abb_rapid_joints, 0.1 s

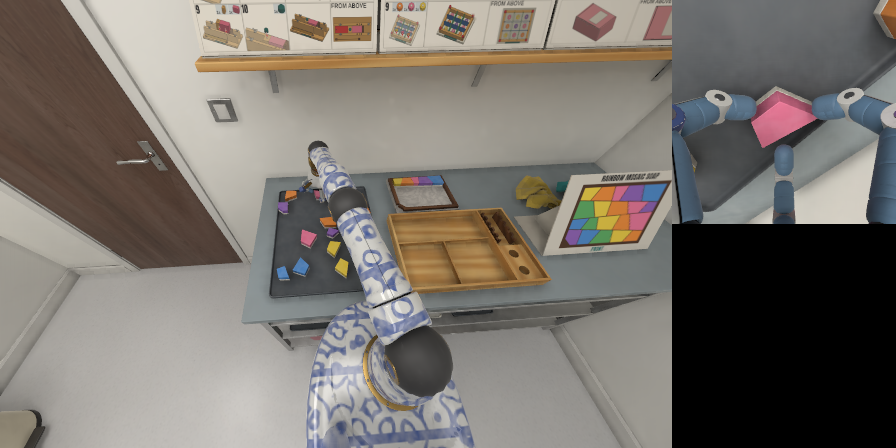R joints -18 77 -12 29 13 64 -2, 740 177 29, 18 5 -98, 96 23 18, 50, tips 0 -33 136, 29 17 136, -29 17 136. Torso joints 588. Base. Camera 15 146 744, 61 -4 -79, -6 -100 0
MoveAbsJ [-17.6,76.8,-12.0,29.5,12.8,63.9,-2.3], vmax, fine, tool0;
g_MoveTo 50.3;
Set_thumb [0.0,-33.1,136.2];
Set_index [28.8,16.5,135.7];
Set_middle [-28.6,16.6,135.8];
Set_torso [587.7];
Set_base [0.0,0.0,0.0];

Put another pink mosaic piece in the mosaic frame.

MoveAbsJ [-17.6,77.5,-11.8,30.4,12.9,62.1,-2.4], vmax, fine, tool0;
g_MoveTo 47.8;
Set_thumb [0.0,-32.1,136.2];
Set_index [25.8,14.6,133.7];
Set_middle [-26.6,14.6,133.8];
Set_base [0.1,0.1,0.0];
